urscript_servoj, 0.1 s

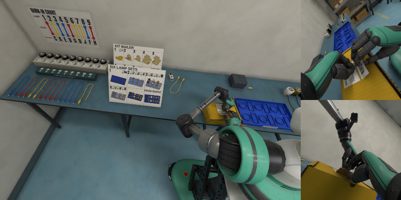R joints 12 25 -73 102 -91 -75 110, 405 -1 904, 92 6 -39, 39 -8 91, 16, tips 15 31 125, 21 61 125, 4 62 126, -13 62 122, -28 64 109. L joints 43 26 -50 93 69 -71 -39, 452 1 890, 0 -1 -100, -11 99 -1, 0, tips 14 -46 123, 21 -50 125, 5 -49 125, -12 -51 122, -28 -53 109. Torso joints 317. Base. Camera -142 527 1746, 58 2 -82, 10 -99 5
servoj([0.2118, 0.4368, -1.2797, 1.7720, -1.5958, -1.3079, 1.9256]) # right
rq_move(214) # right
set_thumb([0.015, 0.031, 0.125]) # right
set_index([0.021, 0.061, 0.125]) # right
set_middle([0.004, 0.062, 0.126]) # right
set_ring([-0.013, 0.062, 0.122]) # right
set_little([-0.028, 0.064, 0.109]) # right
servoj([0.7447, 0.4529, -0.8665, 1.6271, 1.1986, -1.2413, -0.6810]) # left
rq_move(255) # left
set_thumb([0.014, -0.046, 0.123]) # left
set_index([0.021, -0.050, 0.125]) # left
set_middle([0.005, -0.049, 0.125]) # left
set_ring([-0.012, -0.051, 0.122]) # left
set_little([-0.028, -0.053, 0.109]) # left
set_torso([0.317])
set_base([0.000, 0.000, 0.0000])

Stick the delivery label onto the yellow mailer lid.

servoj([0.2120, 0.4372, -1.2787, 1.7733, -1.5937, -1.3065, 1.9245]) # right
rq_move(217) # right
set_thumb([0.016, 0.032, 0.125]) # right
set_index([0.022, 0.061, 0.126]) # right
set_little([-0.027, 0.064, 0.109]) # right
servoj([0.7412, 0.4503, -0.8713, 1.6146, 1.1949, -1.2369, -0.6888]) # left
set_thumb([0.019, -0.070, 0.110]) # left
set_index([0.019, -0.034, 0.118]) # left
set_middle([0.005, -0.043, 0.121]) # left
set_base([0.000, 0.000, -0.0001])
